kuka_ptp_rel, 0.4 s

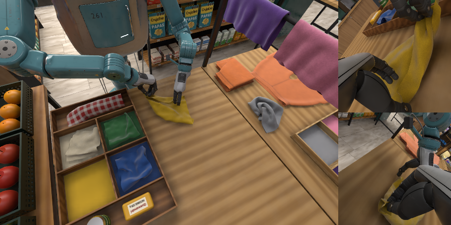R joints 76 19 -88 90 82 -50 -23, 442 49 833, 0 0 -100, 0 100 0, 0, tips 12 42 123, 17 53 125, 3 52 124. L joints 20 26 -19 108 34 -72 -8, 481 190 778, -1 1 -100, -83 55 1, 54, tips 15 -14 125, 21 -82 125, 4 -84 125. Torso joints 276. Base. Camera 884 -71 1379, -47 26 -85, 42 91 4

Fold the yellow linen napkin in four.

R: GRIP(0.1)
L: PTP_REL {A1 0.22, A2 0.70, A3 -0.74, A4 -1.40, A5 3.39, A6 1.93, A7 -4.29}
L: GRIP(59.9)
